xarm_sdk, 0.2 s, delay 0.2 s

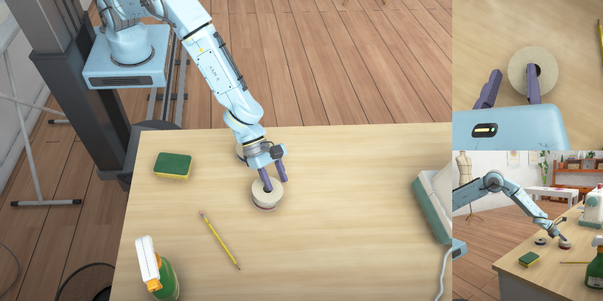R 503 -607 850, 33 -71 -63, -79 -57 22, 45. Camera 380 -993 1501, 2 61 -79, 100 -4 -1
arm.set_servo_cartesian([502.8, -606.9, 850.4, 160.5, -48.3, -39.6])
arm.set_gripper_position(532)

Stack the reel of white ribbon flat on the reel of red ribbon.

arm.set_servo_cartesian([494.2, -589.8, 877.5, 160.7, -48.1, -39.6])
